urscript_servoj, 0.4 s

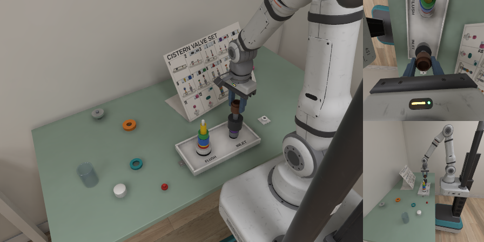R joints 1 7 138 0 35 -104, 387 -9 977, 0 0 -100, 98 22 0, 38. Torso joints 520. Base. Camera -195 442 1627, 66 -27 -70, -43 -90 -7
servoj([0.0258, 0.1191, 2.4159, -0.0015, 0.6064, -1.8144])
rq_move(166)
set_torso([0.520])
set_base([0.000, 0.000, 0.0000])

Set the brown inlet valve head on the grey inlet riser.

servoj([0.0258, 0.1342, 2.4197, -0.0015, 0.5870, -1.8144])
rq_move(253)
